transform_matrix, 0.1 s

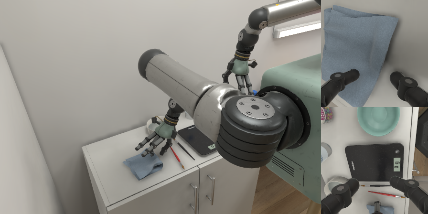R 519 -162 1054, 14 14 -98, -99 2 -14, 40, tips 0 -29 145, 23 103 129, 0 28 146, -23 102 129. L 553 202 838, 1 46 -89, 19 -87 -45, 40, tips 0 30 145, 23 -103 129, 0 -28 146, -23 -103 129. Camera -175 542 1510, 78 -39 -49, -48 -88 -5
right matrix: -0.001 -0.990 0.140 0.519 -0.990 0.021 0.141 -0.162 -0.143 -0.139 -0.980 1.054; gripper: 0.040; thumb: 0.000 -0.029 0.145; index: 0.023 0.103 0.129; middle: 0.000 0.028 0.146; ring: -0.023 0.102 0.129
left matrix: 0.982 0.188 0.006 0.553 0.165 -0.872 0.460 0.202 0.091 -0.451 -0.888 0.838; gripper: 0.040; thumb: 0.000 0.030 0.145; index: 0.023 -0.103 0.129; middle: 0.000 -0.028 0.146; ring: -0.023 -0.103 0.129

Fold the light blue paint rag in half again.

right matrix: -0.001 -0.990 0.141 0.519 -0.990 0.021 0.140 -0.162 -0.141 -0.139 -0.980 1.055; gripper: 0.039; ring: -0.023 0.103 0.129
left matrix: 0.986 0.165 0.007 0.554 0.151 -0.917 0.369 0.199 0.068 -0.363 -0.929 0.854; index: 0.023 -0.102 0.129; middle: 0.000 -0.028 0.147; ring: -0.023 -0.102 0.129
